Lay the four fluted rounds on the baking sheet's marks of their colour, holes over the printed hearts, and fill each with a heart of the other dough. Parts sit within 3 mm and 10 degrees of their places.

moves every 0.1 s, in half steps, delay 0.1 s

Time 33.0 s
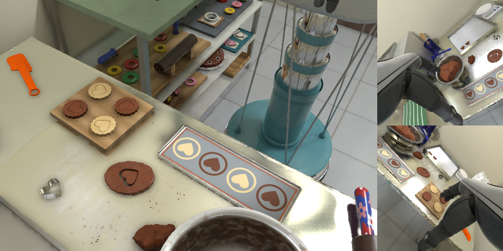C549 R490598444500600500454500411096t515488623i521606624m504606625e494585529 L553558370500600500546500589096t515512623i521394624m504394625e624552380

hold
B504499503
B514495512
B527490523
B540486534
B549483541
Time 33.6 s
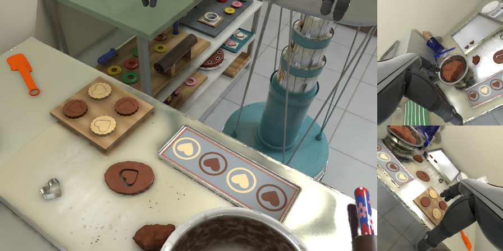C549 R486598433500600500458500409096t515488623i521606624m504606625e488585521 L553558362500600500542500591096t515512623i521394624m504394625e623552377

B554482546
B556482547
B553482545
B547484539
B537488532
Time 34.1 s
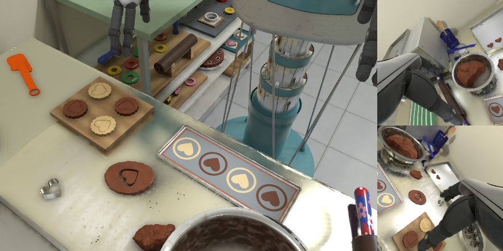C549 R475598386500600500476500403096t515488623i521606624m504606625e459585470 L554558329500600500524500597096t515512623i521394624m504394625e620552356

B525492522
B512496511
hold
hold
hold
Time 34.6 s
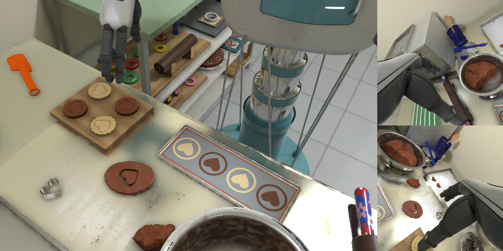C549 R474598376500600500480500402096t515488623i521606624m504606625e454585459 L556558323500600500520500598096t515512623i521394624m504394625e620552352

hold
hold
hold
hold
R495504507500498500500t500503501i500497501m500496500
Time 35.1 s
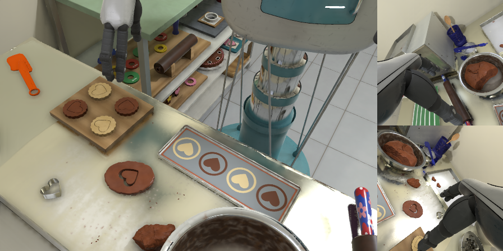C549 R474598377500600500480500402096t515488623i521606624m504606625e455585459 L556558323500600500520500598096t515512623i521394624m504394625e620552352

R486510516500496500500t500509501i500491501m500491500
R476518528500494500500t500511501i500489501m500488500
R469530539500492500500t500511500i500489500m500488500
R462544547500492500500t500504500i500498500m500499500
R458556549498492501500t500515501i500491501m500495500
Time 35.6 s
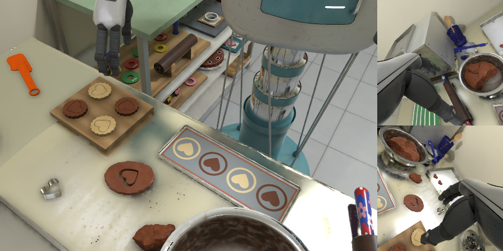C549 R468605385500600500486500401077t515501624i521593625m504593625e459585474 L556558323500600500520500598096t515512623i521394624m504394625e620552352

R455564553498492501500t500503500i500499500m500499500
R455568553500492500500t500513500i500492500m500494500
R455574553501492502500t500495499i500502499m500499500
R455578553501492502500
R456582555500492500500
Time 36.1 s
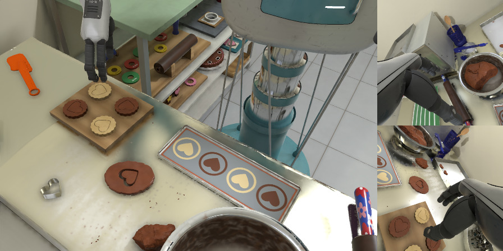C549 R456623399500600499493499400069t515506624i521589625m504590625e471584492 L556558323500600500520500598096t515512623i521394624m504394625e620552352

R455582553500492500500
R462576547500492500500t500499500
R472564537500492500500
R480546526501492502500e507500505
R485532519501492502500
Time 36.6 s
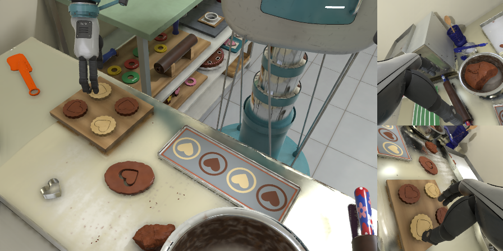C549 R447641410500600499501499400073t515503624i521591625m504591625e475581497 L556558323500600500520500598096t515512623i521394624m504394625e620552352

R490520512
R494512505500498500500
hold
hold
hold
R502502499
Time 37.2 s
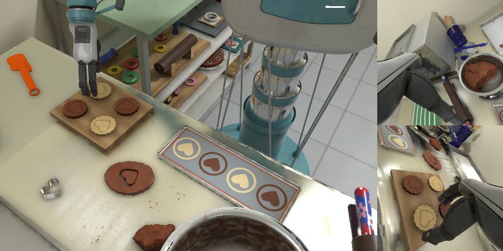C549 R445644411500600499503499400073t515503624i521591625m504591625e475581497 L556558323500600500520500598096t515512623i521394624m504394625e620552352

R503506496
R503508496
R501510497
R499510498
R499510498
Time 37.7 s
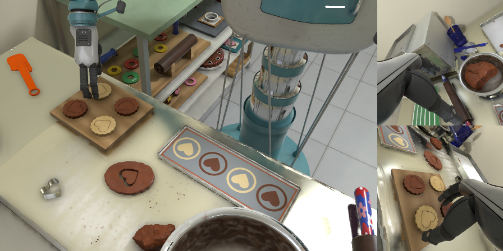C549 R446647411500600499503499400073t515503624i521591625m504591625e475582496 L556558323500600500520500598096t515512623i521394624m504394625e620552352

R500510500
R500512500
R500512500
R501512502
R501510502
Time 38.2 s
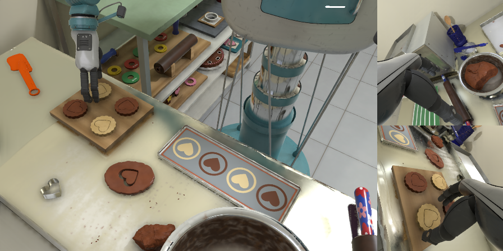C549 R446650411500600499503499400073t515503624i521591625m504591625e475583496 L556558323500600500520500598096t515512623i521394624m504394625e620552352

R500510500
R499510498
R500512500
R500512500
R500510500
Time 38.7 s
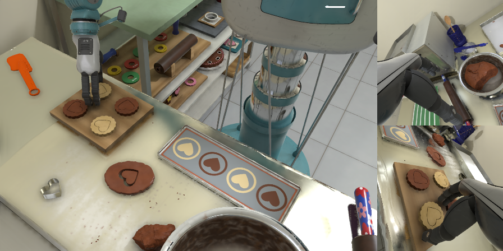C549 R446652411500600499503499400073t515503624i521591625m504591625e475584495 L556558323500600500520500598096t515512623i521394624m504394625e620552352

R500500500
R501500502
hold
hold
hold
hold
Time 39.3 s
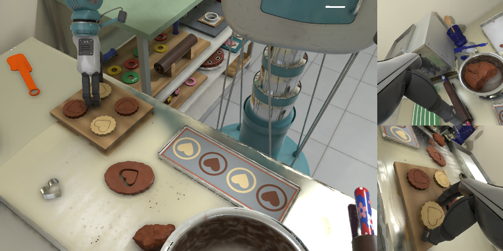C549 R446652411500600499503499400073t515503624i521590625m504591625e475584495 L556558323500600500520500598096t515512623i521394624m504394625e620552352

Rt500503500i500498500m500499500
Rt500506500i500494500m500495500
hold
Rt500505500i500494500m500495500
Rt500505500i500494500m500495500
Rt500505500i500494500m500495500
Rt500505500i500495500m500495500
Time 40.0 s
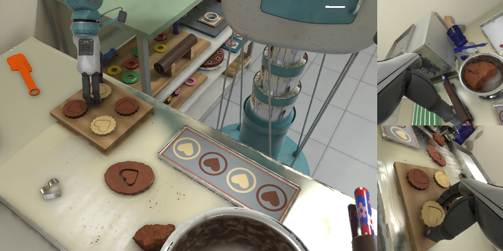C549 R446652411500600499503499400057t515511624i521581625m504584625e476584495 L556558323500600500520500598096t515512623i521394624m504394625e620552352

Rt500499500i500500501m500495500
Rt500499500m500495500
Rm500495500
Ri500500499m500495500
R500498500m500495500
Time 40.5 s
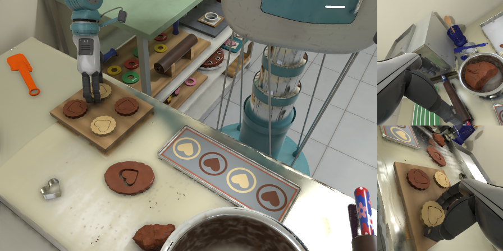C549 R446652411500600499503499400055t515510624i521581626m504577625e475584495 L556558323500600500520500598096t515512623i521394624m504394625e620552352

R500492500m500495500
R500484500t500505500i500498500m500500499
R500478500t500510500i500495500m500500499
R510474493500494500500t501514499i500493500m500499499
R523472483500486500500t501511499m500497499
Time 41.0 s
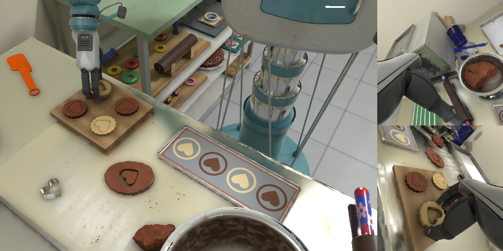C549 R447648410500600499505499400051t515512624i521580625m504576625e475583496 L556558323500600500520500598096t515512623i521394624m504394625e620552352

R541474470500476500500t501511499i500492499m500495499
R557480459500472500500m500494499
R571486447500470500500t500510499
R581488439499468498500
R587492438499468498500
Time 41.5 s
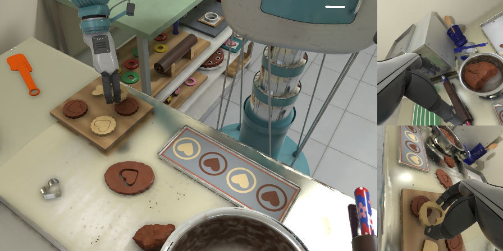C549 R463643399500600499530499405050t515512624i521579625m504575625e469583490 L556558323500600500520500598096t515512623i521394624m504394625e620552352

R589496437499468498500
R588498436500468500500e490534433
R588498436500468500500e498538427
R588498436499470498500
R588498436499470498500
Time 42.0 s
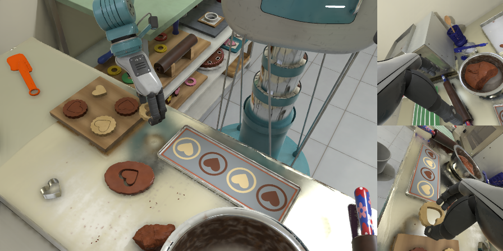C549 R486642382500600499556499417050t515512624i521579625m504575625e466592471 L556558323500600500520500598096t515512623i521394624m504394625e620552352

R588498436499468498500
R588498436499468498500
R586500437500468500500
R586502437500470500500e539528407
R588506436499470498500e548524407
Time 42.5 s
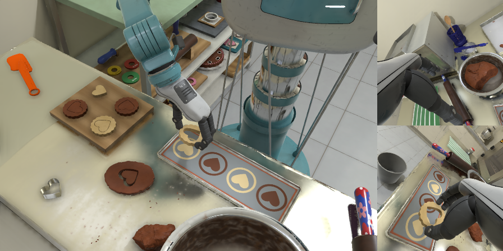C549 R510643365500600500577500437050t515512624i521579625m504575625e472600446 L556558323500600500520500598096t515512623i521394624m504394625e620552352

R589512437499468498500
R577516444499468498500
R564518453500470500500
R548520466498472501500t500511499m500497500
R533520476497476499500
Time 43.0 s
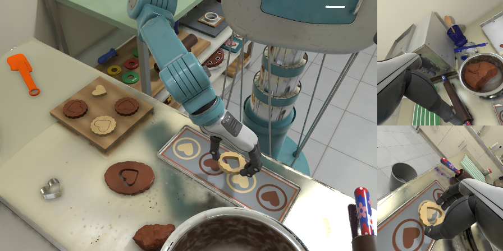C549 R528646352501600500591499459050t515512624i521579625m504575625e482601428 L556558323500600500520500598096t515512623i521394624m504394625e620552352

R519516485499482498500
R511512492500488500500
R504508495500494500500
hold
R500500500t501512499i499493500m501493499
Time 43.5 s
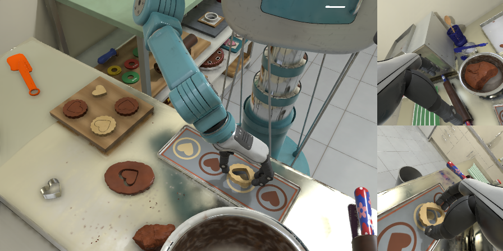C549 R532650349501600500596499471047t515514624i521575625m504577626e486600420 L556558323500600500520500598096t515512623i521394624m504394625e620552352

Ri499496500m501491498
hold
R499500498505500497500
R498498496513500491500
R497498495520500487500
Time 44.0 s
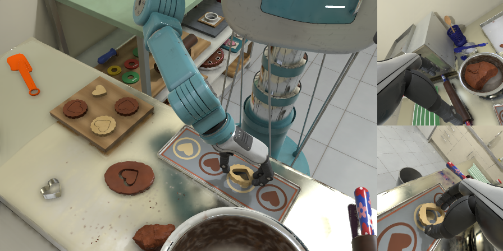C549 R532650349504600504596497470047t515514624i521575625m504576626e486600418 L556558323500600500520500598096t515512623i521394624m504394625e620552352

R495498496526498484500
R497496495526498484500
R497496495524500485500
R498498496518500491500
R498498496512500494500
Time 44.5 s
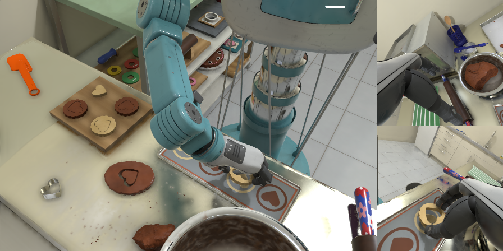C549 R531649348516596524595492470046t515514624i521574625m504576626e489596410 L556558323500600500520500598096t515512623i521394624m504394625e620552352

hold
R500500500
hold
hold
Rt499511499
R498504496504498498500
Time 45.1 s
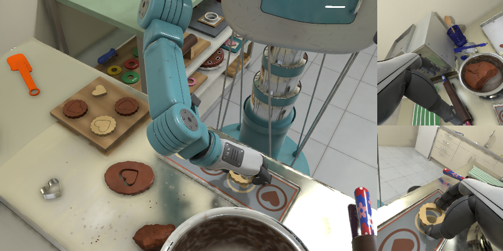C549 R531649348518594527595491470046t515514624i521574625m504576626e490595408 L556558323500600500520500598096t515512623i521394624m504394625e620552352

R497508495508498494500
R498510496508500494500
R500510500504500498500
R501510502
R500510500
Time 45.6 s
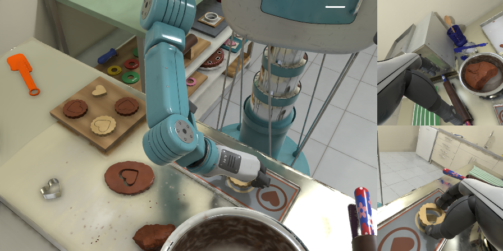C549 R531651348521593532595489470046t515514624i521574625m504576626e492593405 L556558323500600500520500598096t515512623i521394624m504394625e620552352

R500510500
R500510500
R500510500
R499510498
R499510498
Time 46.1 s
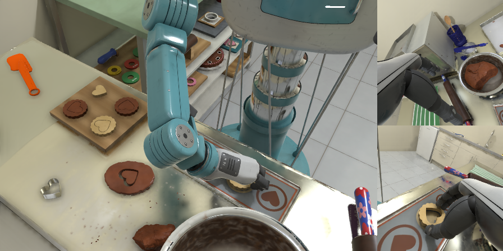C549 R531653348520593532595489470046t515514624i521574625m504576626e493593404 L556558323500600500520500598096t515512623i521394624m504394625e620552352

R500510500
R500500500
hold
R501500502
hold
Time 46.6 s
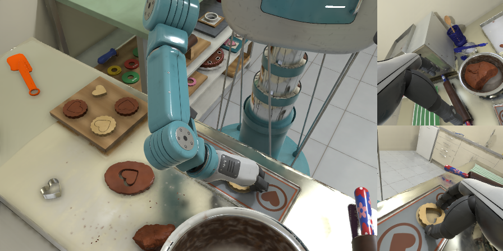C549 R531654347520593532595490470046t515514624i521574625m504576626e493592403 L556558323500600500520500598096t515512623i521394624m504394625e620552352

hold
hold
Rt499508499i500498500m500494498
R500498500t500502500i500499500m500498500
Rt500499500i500501500m500501500
R500496500t500499500i500502500m500501500
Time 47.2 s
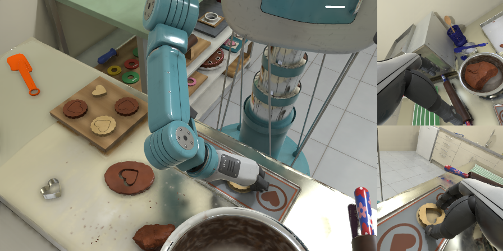C549 R531654348520593532595489470047t515514624i521574625m504576626e493593404 L556558323500600500520500598096t515512623i521394624m504394625e620552352

R500488500t500498500i500503500m500502500
R496478502t500498500i500503500m500502500
R486470507498498501500t500494500i500508500m500508500
R470464516496494502500t500493500i500510500m500509499
R450466526495492503500t500496500
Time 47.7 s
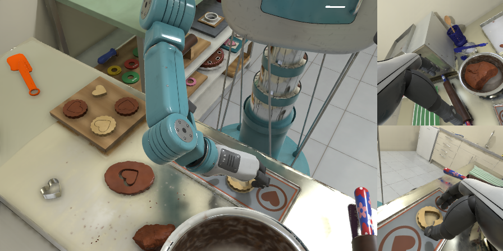C549 R530650348520593531595490471054t515510624i521579625m504580626e490593406 L556558323500600500520500598096t515512623i521394624m504394625e620552352

R434472534493490504500
R419480543493490504500
R406486549491490505500
R402490549491488505500
R402494549493488504500
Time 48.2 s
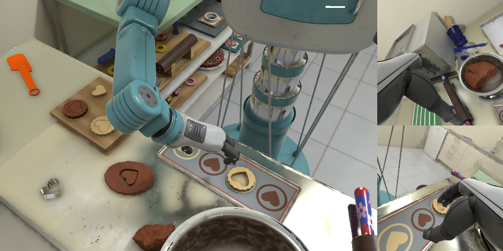C549 R508643359513596525598492481066t515506624i521587625m504587625e473594420 L556558323500600500520500598096t515512623i521394624m504394625e620552352

R402496549493490504500
R402500549493490504500
R401500548493488504500
R401500548492488502500
R402502549490490503500
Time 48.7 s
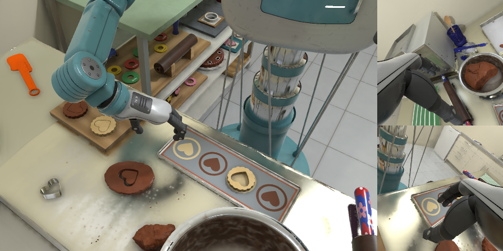C549 R484642371508598519599494490066t515506624i521587625m504588625e463590429 L556558323500600500520500598096t515512623i521394624m504394625e620552352

R402502549491490505500
R402502549491490505500
R402504549492488502500
R403506548492488502500
R404508546491490505500
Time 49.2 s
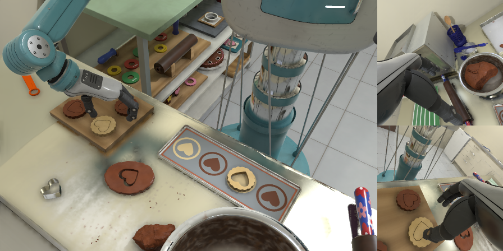C549 R458643383504599511600495501066t515506624i521587625m504588625e453583439 L556558323500600500520500598096t515512623i521394624m504394625e620552352

R416512542491490505500
R433514535492490502500
R449514524492490502500
R465514516493490504500
R479512511495494503500
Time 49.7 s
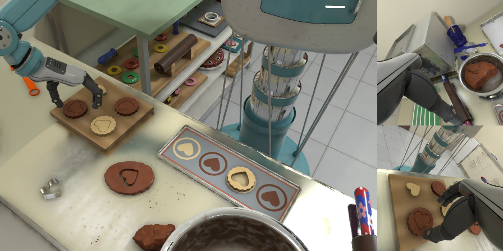C549 R437646393502600502599498511066t515506624i521587625m504588625e449578440 L556558323500600500520500598096t515512623i521394624m504394625e620552352

R488510506
R495506503498498501500
hold
hold
hold
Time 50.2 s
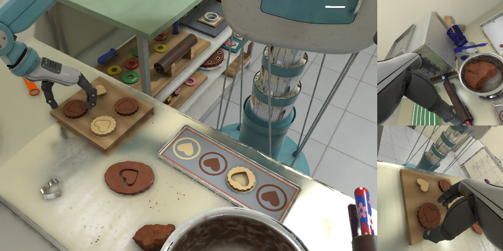C549 R434648395501600500599499514066t515506624i521587625m504588625e449578440 L556558323500600500520500598096t515512623i521394624m504394625e620552352

R501502502
R504504503
R507506501
R507508501
R505508502
R503508501
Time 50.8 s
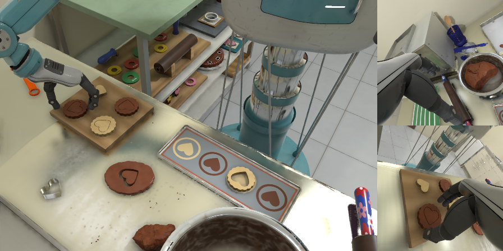C549 R435649395501600500599499514066t515506624i521587625m504588625e449578441 L556558323500600500520500598096t515512623i521394624m504394625e620552352

R502510499
R500510500
R500510500
R500510500
R500510500
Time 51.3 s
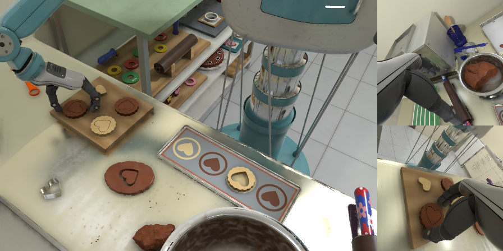C549 R436652395501600500599499514066t515506624i521587625m504588625e450580440 L556558323500600500520500598096t515512623i521394624m504394625e620552352

R500510500
R500500500
Rm500499500
hold
R501500502
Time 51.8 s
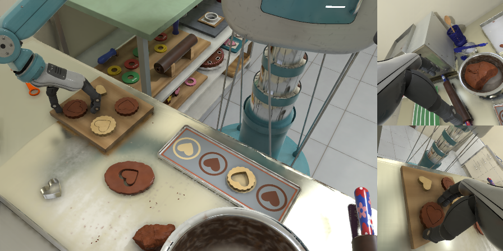C549 R436652395501600500599499514066t515506624i521587625m504588625e450580440 L556558323500600500520500598096t515512623i521394624m504394625e620552352

hold
hold
Rt500505500i501495500m500495500
hold
Rt500505500i500495500m500495500
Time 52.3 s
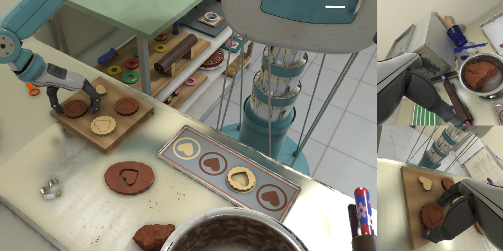C549 R436652395501600500599499514062t515507624i521585625m504585625e450580440 L556558323500600500520500598096t515512623i521394624m504394625e620552352

Rt500505500i500495500m500495500
Rt500505500i500495500m500495500
Ri500495500m500495500
Rt500499500i500501500m500495500
Ri500501500m500495500
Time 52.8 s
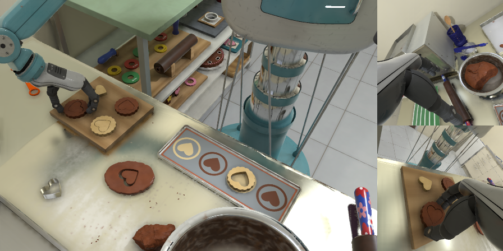C549 R436652395501600500599499514053t515511624i521579625m504578625e450580440 L556558323500600500520500598096t515512623i521394624m504394625e620552352

Rt500503500i500498500m500500499
Rt501509500i500495500m500500499
Rt501514499i500492499m500499499
hold
R500500500500504500500m500496500
R500500500500514500500i499492499
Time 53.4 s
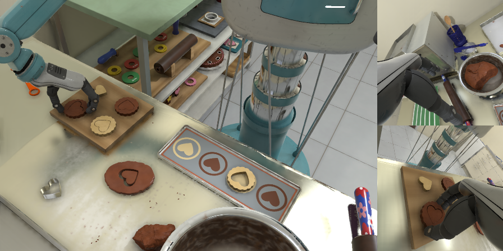C549 R436652395501600500599499514051t515512624i522579625m504577625e450579440 L556558323500600500520500598096t515512623i521394624m504394625e620552352

R500498500500522500500
R500500500500530500500
R500500500500536500500
R500500500499538498500
R500500500499536498500
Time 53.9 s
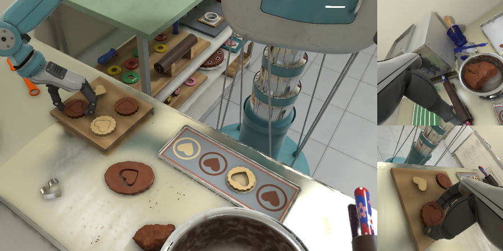C549 R436652395500600500600500492051t515512624i521579625m504577625e450580445 L556558323500600500520500598096t515512623i521394624m504394625e620552352

R498500501500536500500
R498500501500536500500
R500500500500536500500
R500500500500538500500
R500500500500538500500
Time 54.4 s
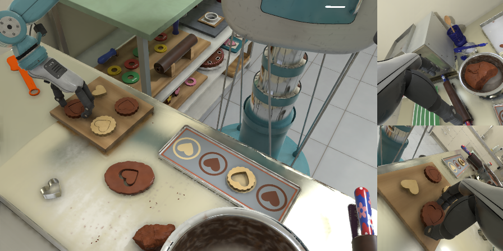C549 R436652395501600500590499456051t515512624i521579625m504577625e451581457 L556558323500600500520500598096t515512623i521394624m504394625e620552352

R500500500500536500500
R500500500500536500500
R501500502497536499500
R501500502497536499500
R500500500500536500500
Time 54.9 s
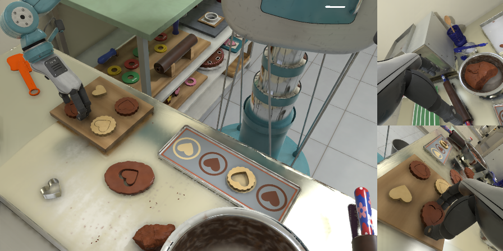C549 R436652395501600499570499428051t515512624i521579625m504577625e454582467 L556558323500600500520500598096t515512623i521394624m504394625e620552352

R500500500500536500500t499511499
R500500500500534500500
R500500500500528500500e507496526
R500498500500518500500
R500494500
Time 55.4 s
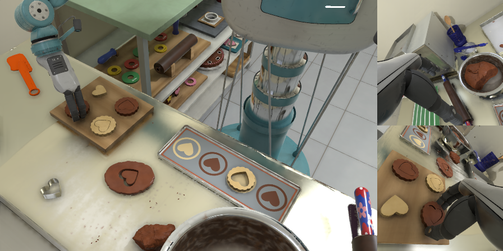C549 R436652395501600499547499412051t514512624i521579625m504577625e456582473 L556558323500600500520500598096t515512623i521394624m504394625e620552352

R500488500500498500500
R500482500
R505478497500502500500
R520474492500510500500
R536474483500518500500
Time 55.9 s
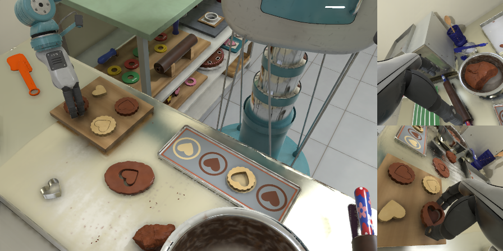C549 R436648395501600499544499410051t514512624i521579625m504577625e455580475 L556558323500600500520500598096t515512623i521394624m504394625e620552352

R553478472500524500500
R569482464500528500500t502511499
R583488456500528500500
R593492453499528498500e536542495
R597494452499530498500e552562484
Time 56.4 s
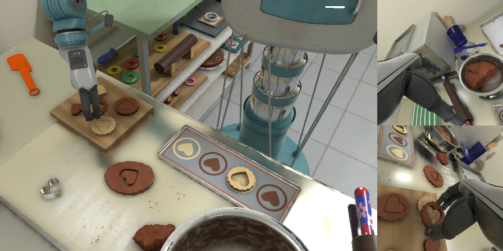C549 R451643387500600500524500403051t515512624i521579625m504577625e458581479 L556558323500600500520500598096t515512623i521394624m504394625e620552352

R595496453500530500500e566570475
R592498452498530501500e577572466
R594500451498530501500
R595500453500530500500
R595498453500530500500
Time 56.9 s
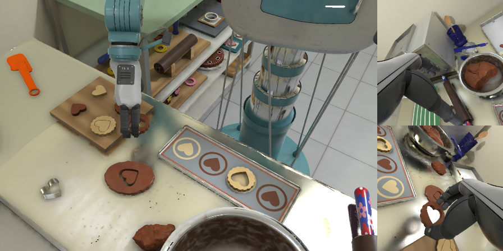C549 R477643375500600499497499400051t515512624i521579625m504577625e476599471 L556558323500600500520500598096t515512623i521394624m504394625e620552352

R594498451500530500500
R592500452500528500500e589534442
R593500453500528500500e560520442
R593500453500528500500e535512437
R593500453499530503500e527506427
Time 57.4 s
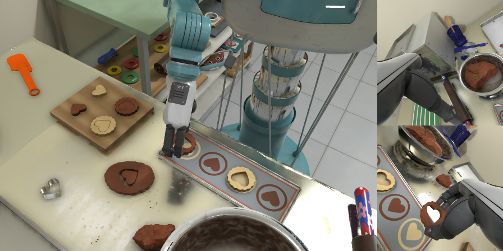C549 R505642361500600499468499405051t515512624i521579625m504577625e500610452 L556558323500600500520500598096t515512623i521394624m504394625e620552352

R593502453500530500500e528502420
R595502453500528500500t499511499e531496414
R595504453500528500500e536488409
R594510451500530500500e548482411
R588516456499530498500e554476418
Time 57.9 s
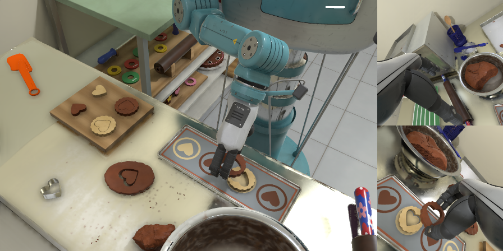C549 R527643349499600499446499416051t514512624i521579625m504577625e507609434 L556558323500600500520500598096t515512623i521394624m504394625e620552352

R575520463499528498500e550474427
R558522472500526500500e542472437
R542524480500524500500e533474451
R529522487499520498500e524478465
R516518492499514498500e515486476
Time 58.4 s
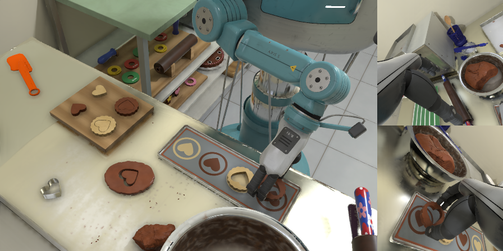C549 R545648340499600500426499433051t514512624i521579625m504577625e520602416 L556558323500600500520500598096t515512623i521394624m504394625e620552352

R507510496499508498500t502511499e506492486
R502504499
hold
hold
hold
